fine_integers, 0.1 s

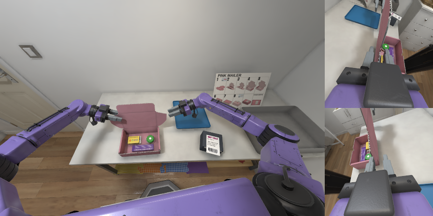R 525 -130 176, 4 91 -42, 99 -9 -11, 26. L 532 174 194, -12 -90 -42, -99 8 11, 30. Base. Head -9 50. Camera 126 -13 726, 63 -10 -77, -16 -99 0
52483,-12999,17649,-16227,-13862,-9279,2612,53225,17442,19383,14767,-15041,8249,3000,0,0,0,-1634,8812

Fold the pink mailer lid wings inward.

52465,-12980,17654,-16227,-13863,-9278,2611,53020,16007,19397,14779,-15037,8277,3000,-3,-1,2,-1624,8811
